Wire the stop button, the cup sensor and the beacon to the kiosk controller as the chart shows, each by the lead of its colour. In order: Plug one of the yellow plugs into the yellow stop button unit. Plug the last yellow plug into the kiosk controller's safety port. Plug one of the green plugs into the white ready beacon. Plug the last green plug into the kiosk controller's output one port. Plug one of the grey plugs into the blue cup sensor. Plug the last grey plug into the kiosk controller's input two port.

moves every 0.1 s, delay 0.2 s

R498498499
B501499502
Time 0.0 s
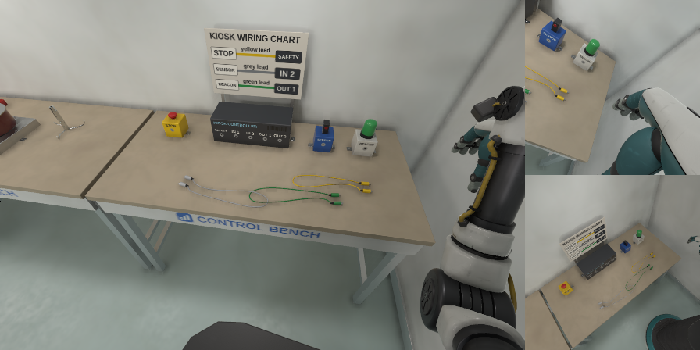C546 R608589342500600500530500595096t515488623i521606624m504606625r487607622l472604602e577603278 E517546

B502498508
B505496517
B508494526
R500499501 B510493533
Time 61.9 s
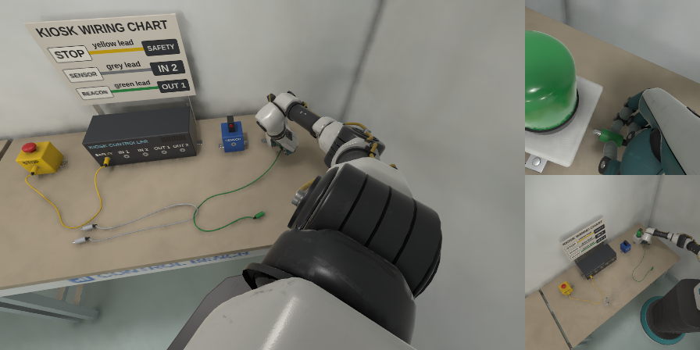C552 R519672415473593524596526508003t518534606i519558608m507546562r490543556l478542550e549595336 E443553

R498497507500504500500
R497495507499506500500t502512494i502488493l500500501
R496496507499505500500t502514493i502486492
R496497506500503499500t504516491i503485490
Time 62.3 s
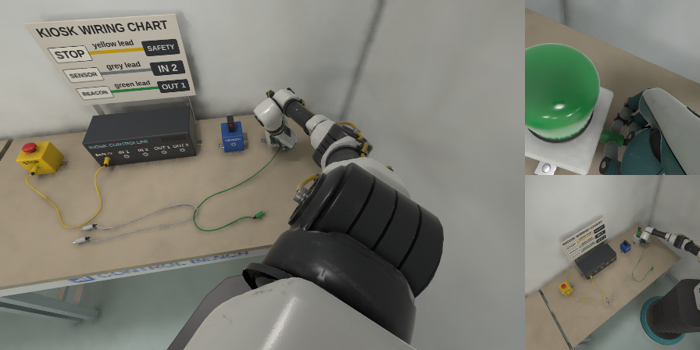C552 R518672418475594524597525504003t517534606i519558607m507546562r490543556l478542550e543595338 E443553

R497498506501502500500t504518490i502483488
R497498507501501500500t506519489i503481487
R498497507t506520488
R498496506500501500500i504480487
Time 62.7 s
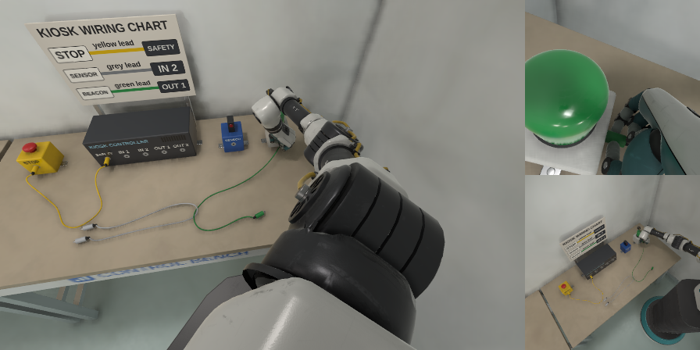C552 R518672420476594524597525499002t515535605i519558607m507546562r490543556l478542551e538595340 E443553

R498496506
R498496507
hold
R497495506
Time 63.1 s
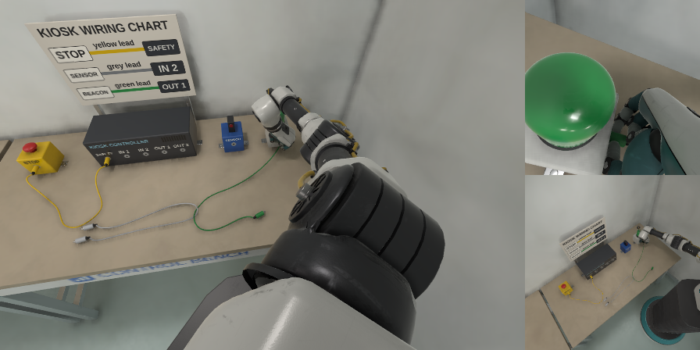C552 R518673421476594524597525498001t515535605i519558607m507546562r490543556l478542551e536595341 E443553

hold
hold
R499496504502496500500
R500497501503493500500
R500497499502493500500
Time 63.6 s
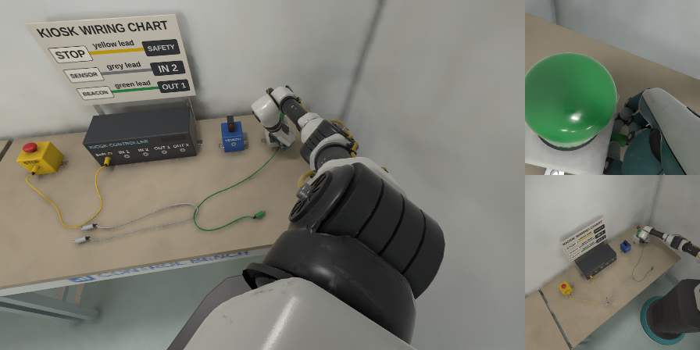C552 R518673421476594524597525498001t515536605i519558607m507546562r490543556l478542551e536595341 E443553

R500498498501494501500t505520488
hold
R499497499501499500500
hold
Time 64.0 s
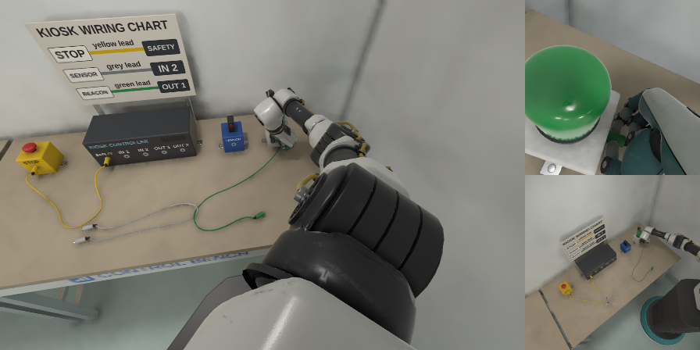C552 R518673419473593524596526508001t517535605i519558607m507546562r490543556l478542551e542595338 E443553

hold
Rt503516491i503485491
R500497500t501506497i501494497
R501491500t500499500i500501500
R503485498t500497500i500503500
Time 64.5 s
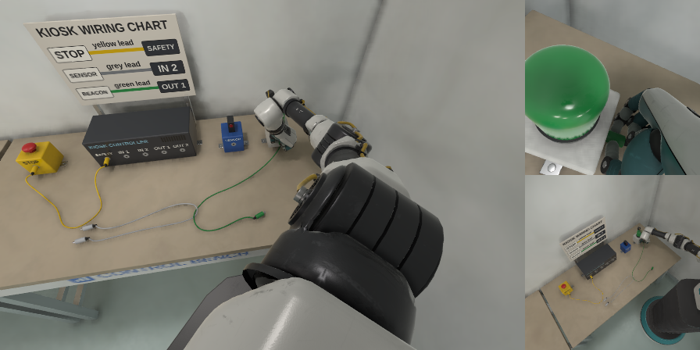C552 R518673419473593524596525508002t517535605i519558607m507546562r490543556l478542551e542595338 E443553

R505479492t500495500i500504499
R507478483t500490502i499509500m500499505r500498504l501498503
R507480474m500499506r500499504l501497504
R506484468t501495500m500498508r500498507l500499504
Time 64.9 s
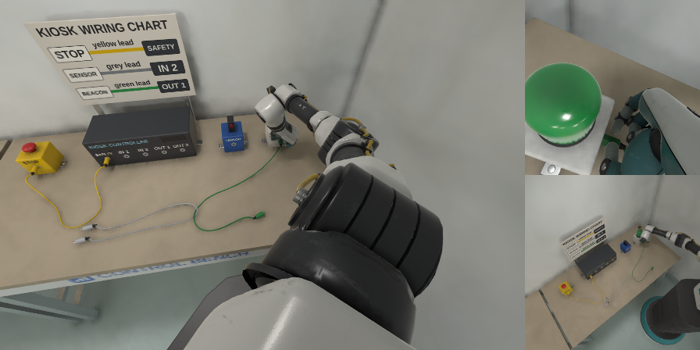C552 R519668418473593525596525508006t516532605i518561607m507546562r490543556l478542551e547593338 E443553

R504488471m500499507l501498503
R502491479r500500503l501498503
R500494489m500500503r500500502l501499503
Rr500500502l500500502
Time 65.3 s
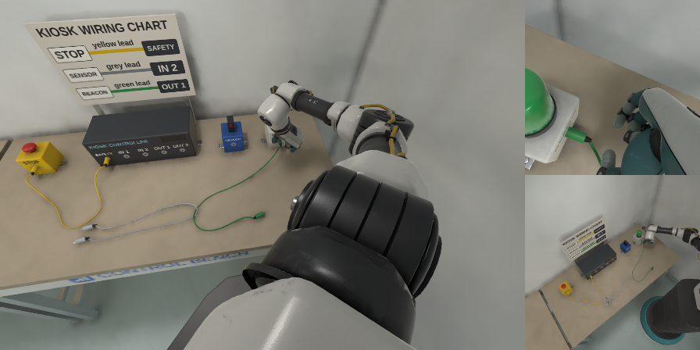C552 R522661407474593525596525508016t517525606i517569608m507543571r490541563l478540555e559583337 E443553

hold
Rr500500502l500500501
Rl500500501
hold
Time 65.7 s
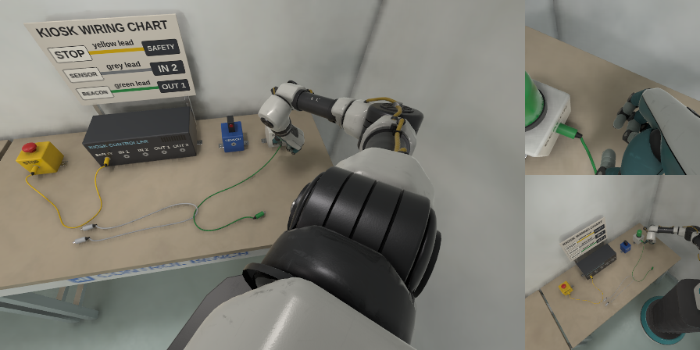C552 R522660405473593525596525508016t517525606i517569608m507543574r490541565l479539558e562580338 E443553

R500499498
R501499498
hold
hold
R499498499
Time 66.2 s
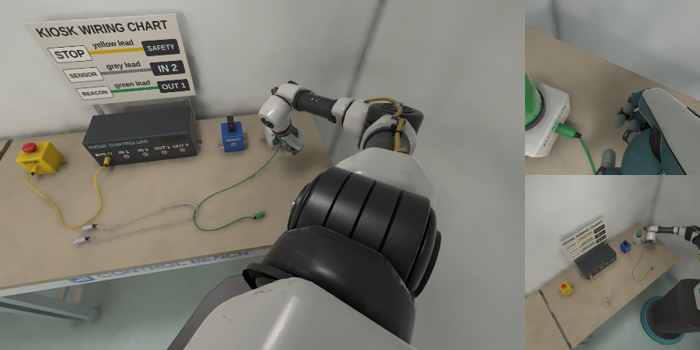C552 R522660404473593524596525508016t517525606i517569608m507543574r490541566l478539559e562580338 E443553

hold
R500497499500504499500
R501495498501511498500
R504495486502519496500
R508497465503524495500
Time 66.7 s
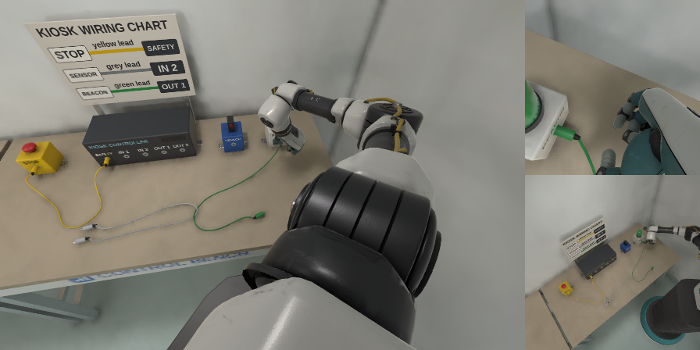C552 R522660404475593526597525504016t517525606i517569608m507543574r490541566l478539559e561581338 E443553

R510502450503524495500
R510506448501519496500
R509509454500513497500
R506509466500508498500
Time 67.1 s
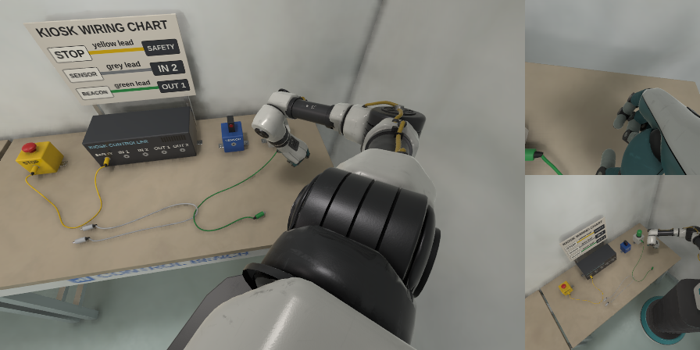C552 R527660390491593535595519474016t517525606i517569608m507543574r490541566l478539559e563581336 E443553

R503507479500505499500
R501503491
hold
R499498499499500500500
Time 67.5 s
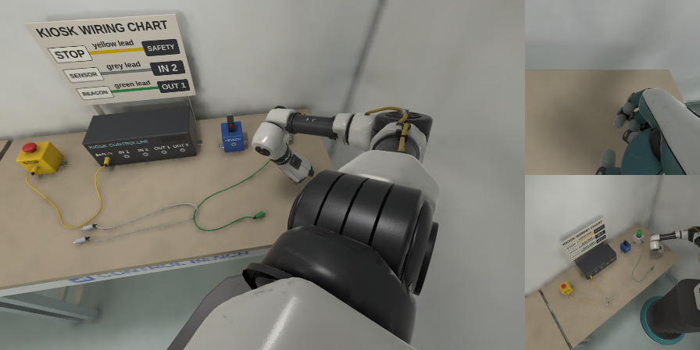C552 R529664378497593536591517463016t517525606i517569608m507543574r490541566l478539559e566582334 E443553

hold
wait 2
R499499500
hold
R499499500
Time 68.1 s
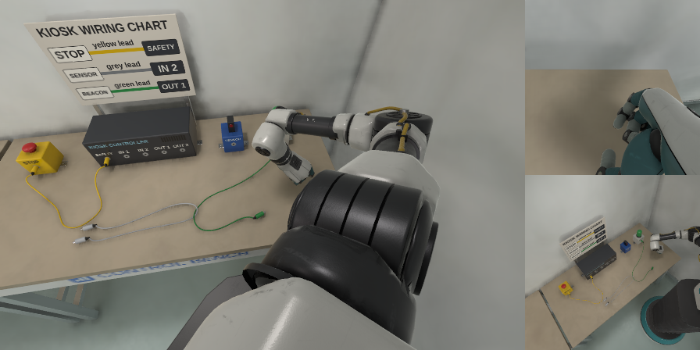C552 R529664377497594535591517463016t517525606i517569608m507543574r490541566l478539559e566582334 E443553

hold
hold
B501500501
B507502509
B517505524
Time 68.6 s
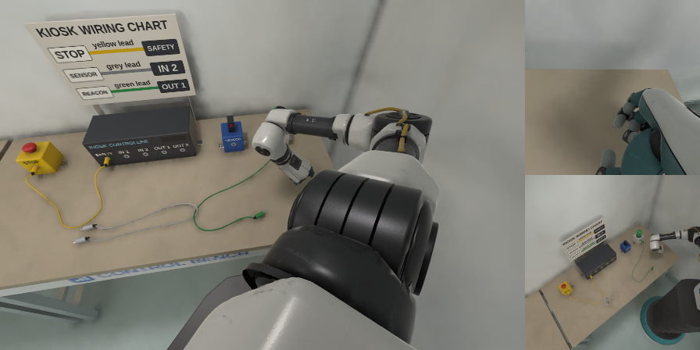C552 R529664378497594535591517463016t517525606i517569608m507543574r490541566l478539559e566582334 E443553

B528508540
B536511551
B540513557
B538512555
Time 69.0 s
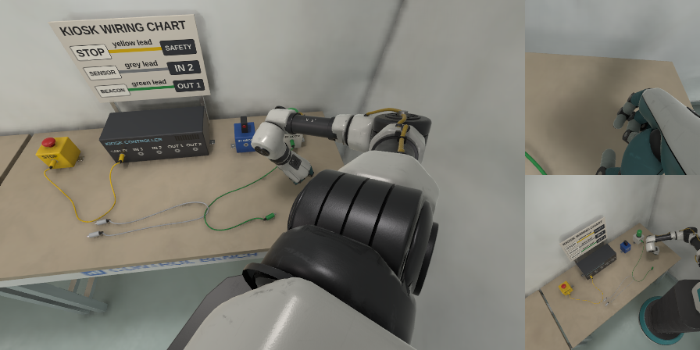C552 R527664378497593536591517463016t517525606i517569608m507543574r490541566l478539559e563583335 E443553

B533510547
B523507533
B511503517
hold
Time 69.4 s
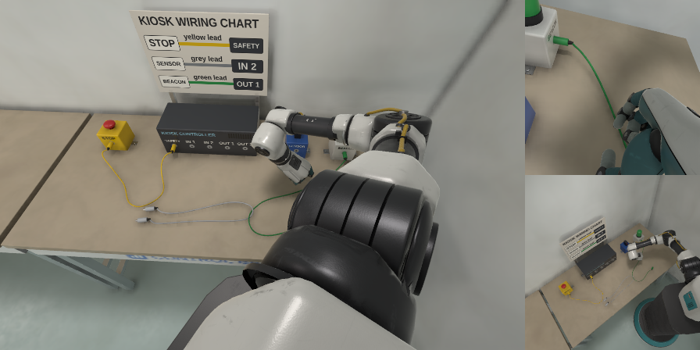C553 R530664377498594535591516463016t517525606i517569608m507543574r490541566l478539559e568582332 E443553

hold
hold
R496498500
hold
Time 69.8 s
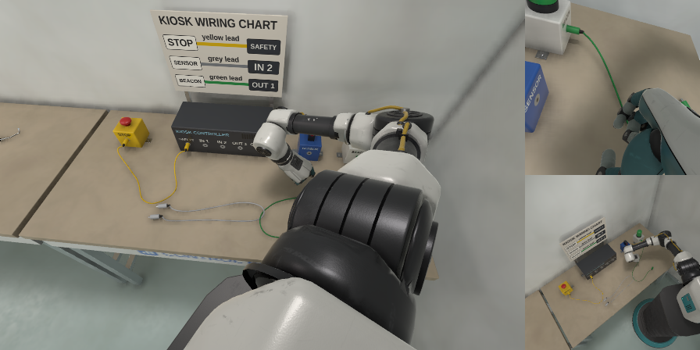C552 R530664377497594535591517463016t517525606i517569608m507543574r490541566l478539559e566581334 E443553

hold
hold
hold
R504493493500507498500t500501501i500499500
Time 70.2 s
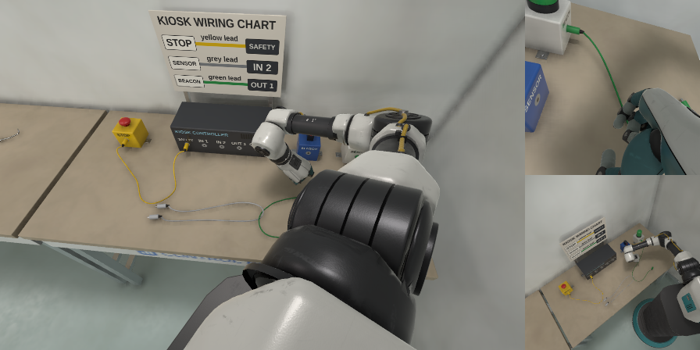C552 R529664377497594535591516463016t517525606i517569608m507543574r490541566l478539559e566582334 E443553

R508488485501516496500t500502500i500497499r500500499
R512488474501524495500t500500501i499500500r500499500
R515493462500529494500t500501500
R516497450499530493500i500501500
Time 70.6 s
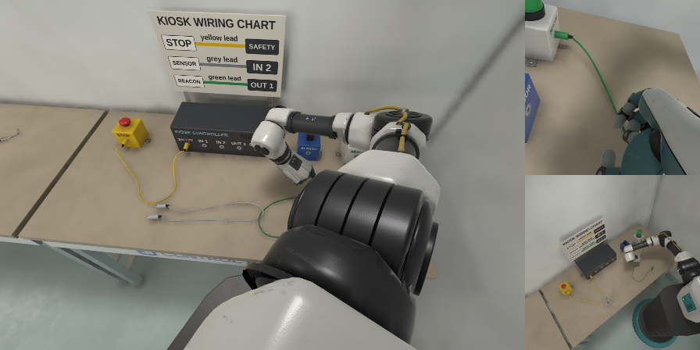C552 R530662376502594535589515456016t517525606i517568608m507543574r490541566l478539559e566581334 E443553

R515500442498529493500
R513504438497526494500
R510509440497523495500t500499500
R508516446498519496500
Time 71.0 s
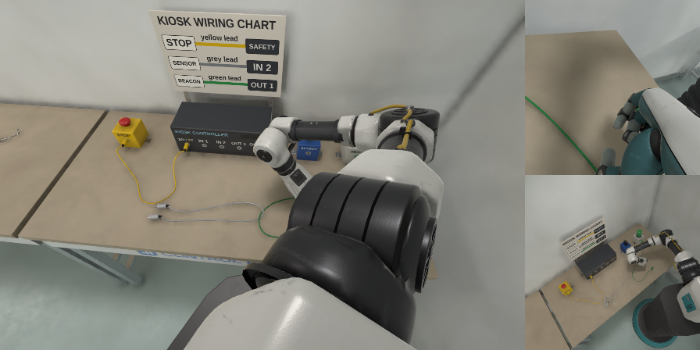C552 R538660355526592529561507421014t517526606i517568607m507543574r490540566l478539559e569579333 E443553

R505521455498515497500
R503519467498510499500
R501514477498507499500
R500507489499504499500
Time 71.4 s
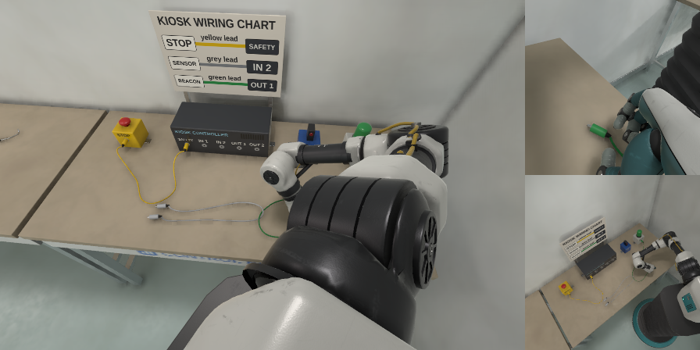C552 R543667332538591517537502407015t517526606i517568607m507543574r490540566l478539559e573585326 E443553

hold
hold
R498498500
R499499500
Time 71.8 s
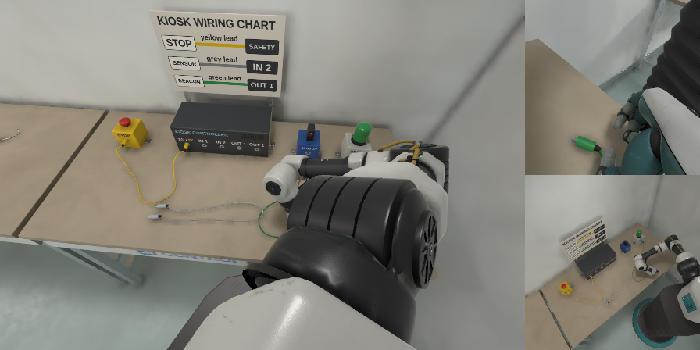C552 R543671326540591513531500405015t517526606i517568607m507543574r490540566l478539559e574590321 E443553

R504502501
R509506503
R513510505
R514514506500501500500
R511516505
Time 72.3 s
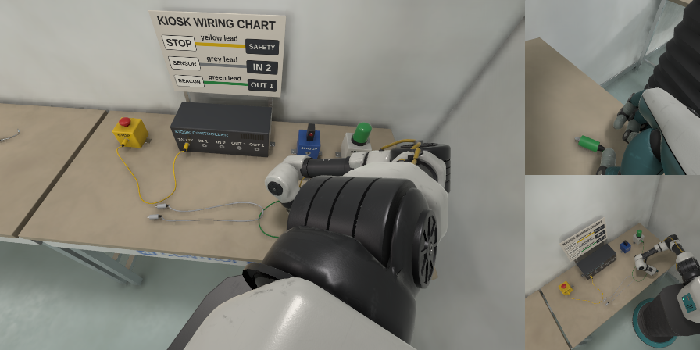C552 R545673327540591513531500405015t517526606i517568607m507543574r490540566l478539559e575589321 E443553

R507515503
R502512501
R499508500
R498504499
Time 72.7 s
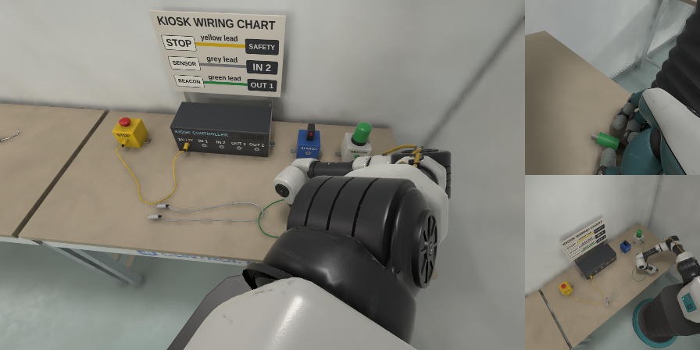C552 R550679329540591512530500404015t517526606i517568607m507543574r490540566l478539559e575592319 E443553

hold
hold
Rt500505500i500496500
hold
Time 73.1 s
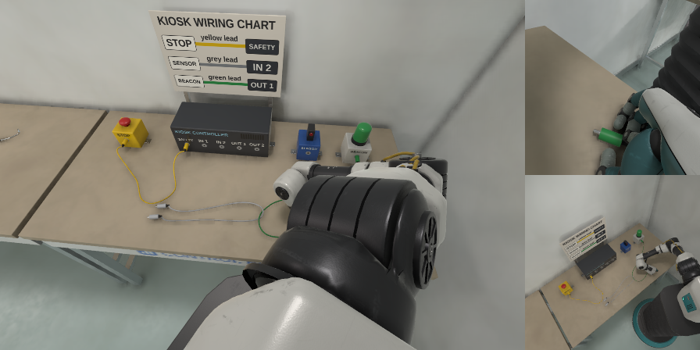C552 R550682329540591513530500405015t517525606i517568607m507543574r490540566l478539559e574594317 E443553

Ri501496500
Ri501495500
Rt500501500
Rt500502500i500496500
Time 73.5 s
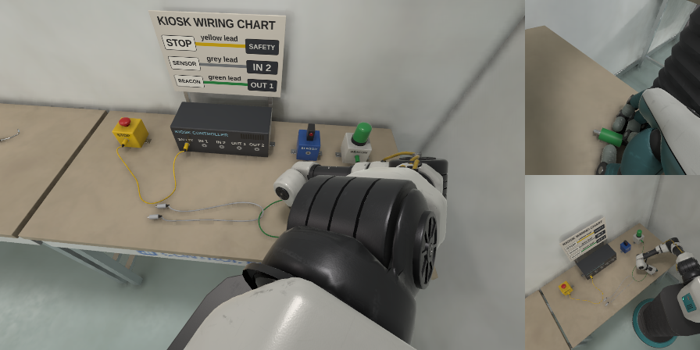C552 R550682329540591513530500405009t518530606i518564607m507543574r490540566l478539559e574594317 E443553

Rt500503500i500496500
Rt500503500i500496500
Rt499500500i500499500
Rt500507496i501493496m500500499r500501498l501501499
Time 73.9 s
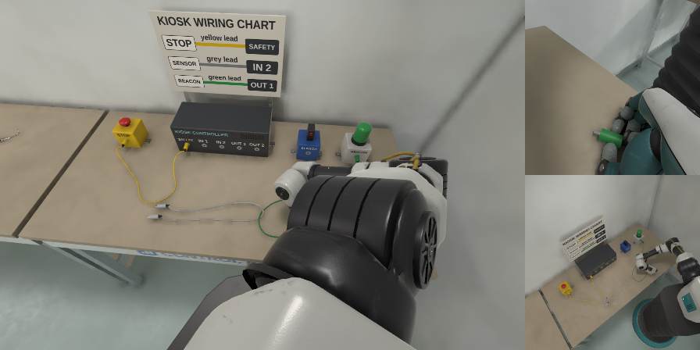C552 R551682329540591513530500405004t518532606i518559608m507543574r490540566l478539559e574594317 E443553

Rt501516491i503486490m500500497r500500497l501501498
Rt503521487i505481486l501500497
Rt502516492i503485491m500500497r500500497l501500497
Rt502512494i502487494m500500497r500500497
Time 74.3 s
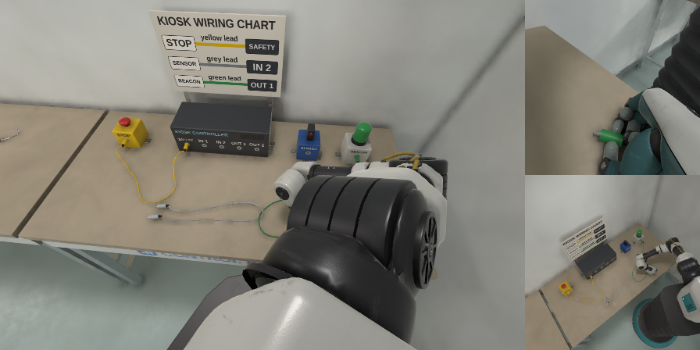C552 R551682329540591513530500405001t517534605i519558606m507544572r490540564l479540558e574594317 E443553

Rt501508497i502491497m500500497r500500497l500500498
Ri502491496m500500497r500500497l500500498
R498498501t501509496m500500497l500500498
Rm500500497r500501497l500501498
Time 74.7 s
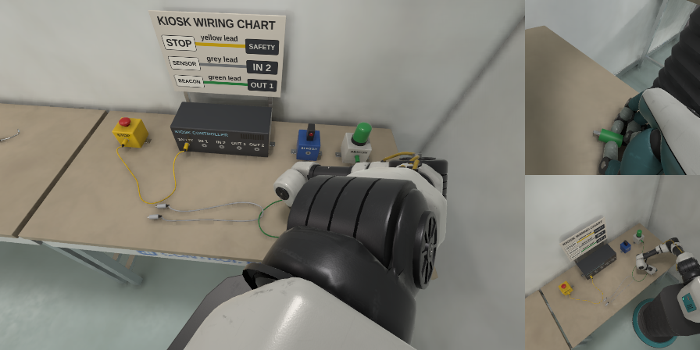C552 R550682329540591513530500405002t518534606i519558607m507544568r490540561l479539555e574594317 E443553

R499499500
Rm500500497l500501498
Rm500501498r499501498
R499492500
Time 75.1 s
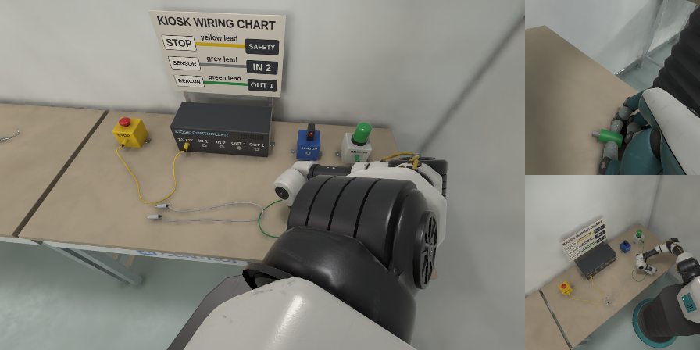C552 R550682329540591513530500405002t518534606i519558608m507544565r490541558l479540553e574595317 E443553

R498481502500499500500
R491474510502496501500r500502499l500501499
R481474524505491502500
R470478538508487504500t502509495
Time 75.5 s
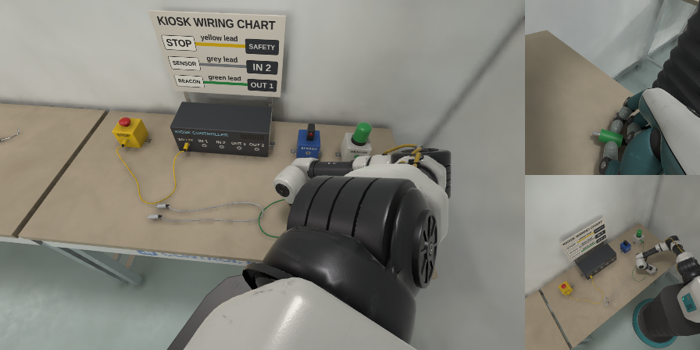C552 R550679330540591513530500405002t518534606i519558608m507544563r490541556l478541551e575591320 E443553

R463486547511483505500
R459492551512481506500t502510495i501489494
R457495552512480507500t502513494i502487493
R456496551511479508500t502515492i503486491
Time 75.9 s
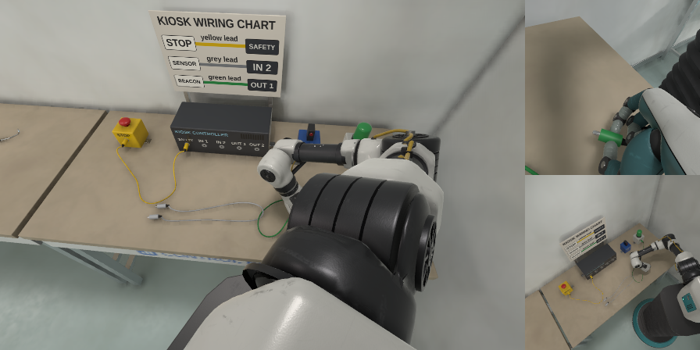C552 R537670348529590533550515415002t518534606i519558608m507545563r490543556l478542550e571588326 E443553

R454497550511478510500t502517490i504484490
R451496547511477511500t502519489i504482489
R449495543511476513500t503521487i505481487
R445495540510475515500
